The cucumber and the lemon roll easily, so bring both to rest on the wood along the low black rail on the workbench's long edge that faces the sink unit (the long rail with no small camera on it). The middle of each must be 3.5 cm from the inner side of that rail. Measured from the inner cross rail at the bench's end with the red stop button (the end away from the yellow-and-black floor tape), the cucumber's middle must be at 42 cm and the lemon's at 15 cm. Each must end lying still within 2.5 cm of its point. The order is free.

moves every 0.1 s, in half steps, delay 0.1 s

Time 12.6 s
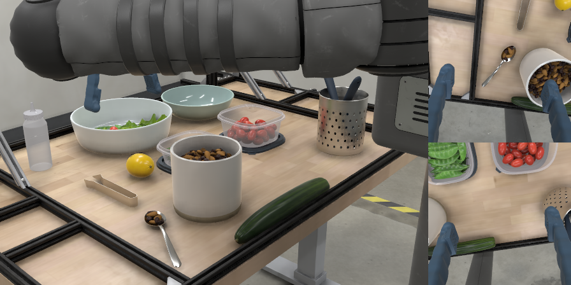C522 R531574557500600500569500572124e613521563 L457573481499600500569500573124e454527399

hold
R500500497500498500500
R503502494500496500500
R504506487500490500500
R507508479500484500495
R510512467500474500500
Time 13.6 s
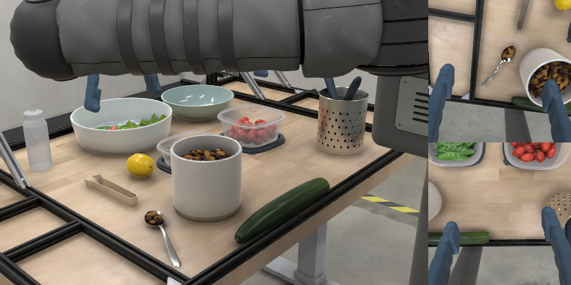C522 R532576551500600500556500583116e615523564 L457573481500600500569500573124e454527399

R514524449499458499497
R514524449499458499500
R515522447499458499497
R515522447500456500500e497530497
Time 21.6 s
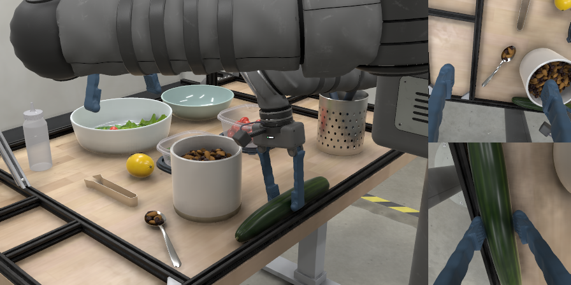C522 R533631489513598488429517568040e595573541 L457573481500600500569500573124e454527399

R519486535
R527490541e540494519
R533492543
R537494545
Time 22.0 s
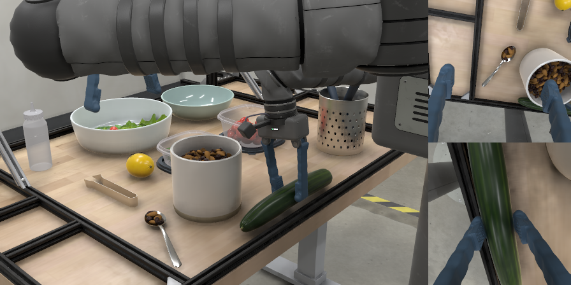C522 R537629494512598488429517568040e599571544 L457573481500600500569500573124e454527399

R539496546
R540496545
R540496545
R540496545
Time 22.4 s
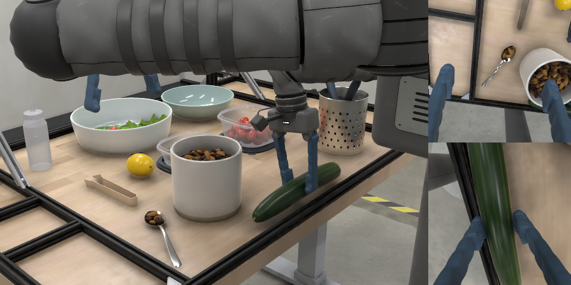C522 R543628502512598488429517568040e608570548 L457573481500600500569500573124e454527399

R539498543
R537502542
R534504536e548500505
R529510528
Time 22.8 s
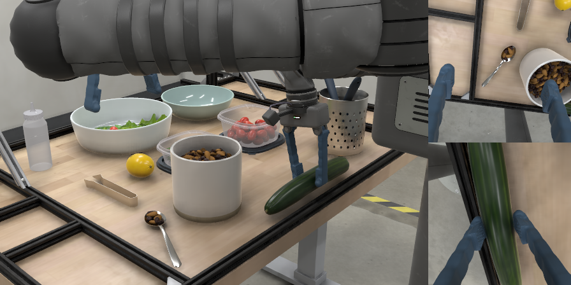C522 R550628509513598488429517568040e617568551 L457573481500600500569500573124e454527399

R521514521
R513514515
R507510510
hold
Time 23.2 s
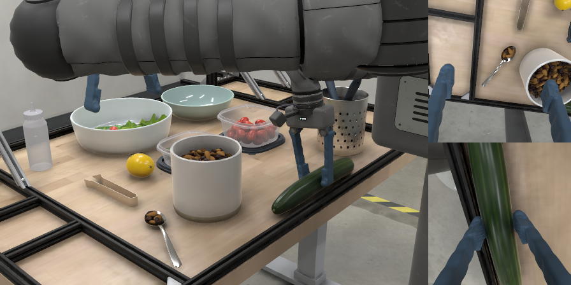C522 R553631513513598488429518568040e623569551 L457573481500600500569500573124e454527399

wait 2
R500500500
R500504500500500500515
hold
R499502499500500500509
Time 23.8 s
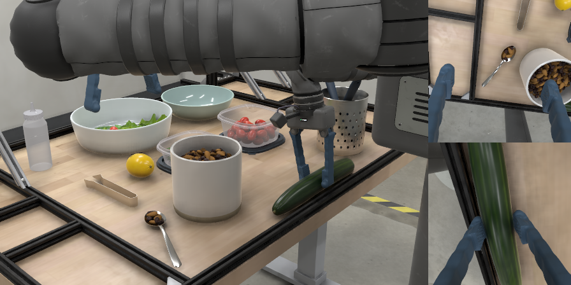C522 R553632513513598488429517568040e623570551 L457573481500600500569500573124e454527399

hold
hold
R500500500
R500500500500500500513
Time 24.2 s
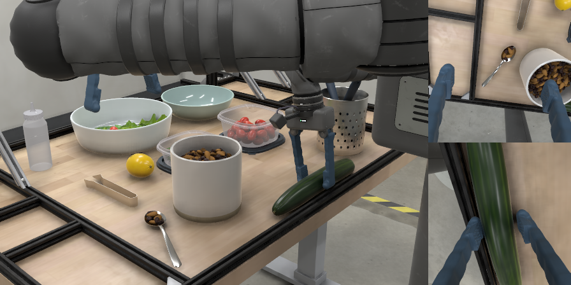C522 R553632513513598488429517568049e623570550 L457573481500600500569500573124e454527399

hold
hold
hold
hold
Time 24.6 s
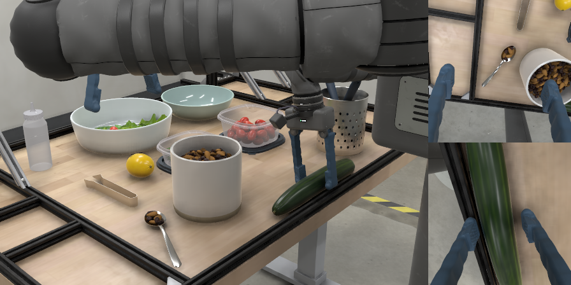C522 R553632513513598488429517568062e623570550 L457573481500600500569500573124e454527399

hold
R500494500
R500486503500500500503
R500472503
R499458504500500500508
R494440506
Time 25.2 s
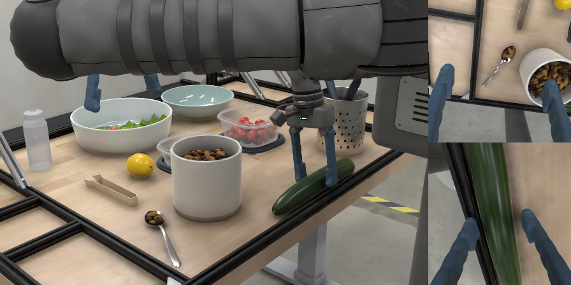C522 R553630513513598488429517568062e623568551 L457573481500600500569500573124e454527399

R493426510500500500508
R492416514
R495412517500500500508
R499412521e495440526
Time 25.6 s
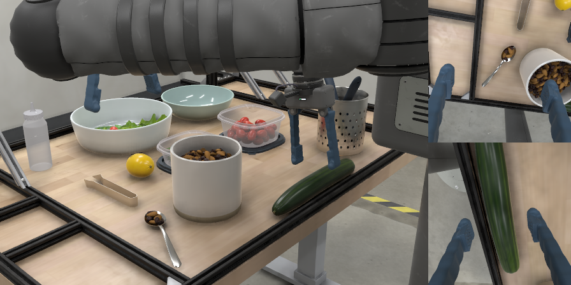C522 R552618515512599488429517568078e621561555 L457573481500600500569500573124e454527399

R505412524499500499507
R509414528
R513418530499500499505
R514428528
